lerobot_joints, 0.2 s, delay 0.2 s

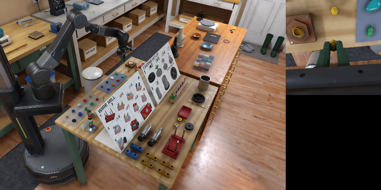R joints -29 54 58 0 67 -109, 657 244 83, 0 1 -100, -68 -74 0, 12. Torso joints 478. Base. Camera 468 -1245 1064, 18 72 -67, 98 -20 5
{"j1.pos": -28.9, "j2.pos": 54.4, "j3.pos": 57.8, "j4.pos": -0.3, "j5.pos": 67.3, "j6.pos": -108.5, "grip.pos": 11, "t1.pos": 477.8, "forward.pos": 0.0, "left.pos": 0.0, "turn_left.pos": 0.0}

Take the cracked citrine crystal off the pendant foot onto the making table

{"j1.pos": -28.9, "j2.pos": 56.6, "j3.pos": 60.0, "j4.pos": -0.3, "j5.pos": 63.0, "j6.pos": -108.5, "grip.pos": 0, "t1.pos": 477.9, "forward.pos": 0.0, "left.pos": 0.0, "turn_left.pos": 0.0}
